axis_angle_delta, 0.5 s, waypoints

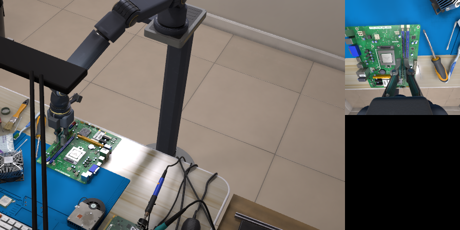R 664 -125 59, 4 0 -100, 0 -100 0, 2. Camera 1595 572 1296, -68 -24 -69, -41 90 10

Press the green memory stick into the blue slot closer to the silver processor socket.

position: 0.0 -0.2 -1.2; rotation: 0.11 -0.73 -0.67 1.2; gripper: 0.0
